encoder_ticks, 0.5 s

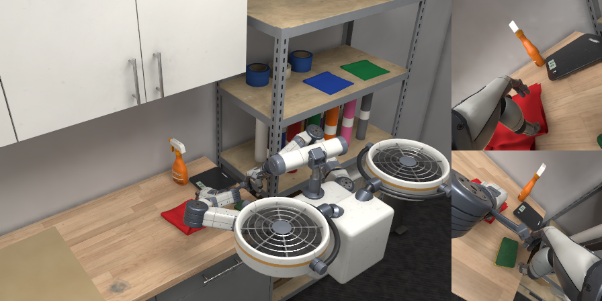R joints 112 17 -83 124 78 -97 101, 344 32 1040, 1 0 -100, 100 9 1, 32, tips 15 23 124, 24 71 125, 6 71 126, -10 40 66, -22 39 59. L joints 113 55 -123 133 31 -78 105, 471 193 953, 33 8 -94, -91 -23 -34, 65, tips 15 -1 123, 24 -81 126, 7 -82 125, -10 -40 66, -21 -39 60. Torso joints 530. Camera -921 1076 2326, 68 -48 -55, -58 -81 0
3320,2241,1104,3462,2937,940,3202,32,15,23,124,24,71,125,6,71,126,-10,40,66,-22,39,59,3328,2679,649,3557,2398,1162,3242,65,15,-1,123,24,-81,126,7,-82,125,-10,-40,66,-21,-39,60,530

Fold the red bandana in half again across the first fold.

3321,2241,1105,3462,2938,940,3201,32,15,23,124,24,71,125,6,71,126,-10,40,66,-21,39,59,3403,2656,701,3503,2601,1060,3255,56,15,-11,125,24,-82,126,6,-82,125,-10,-40,66,-21,-39,60,529
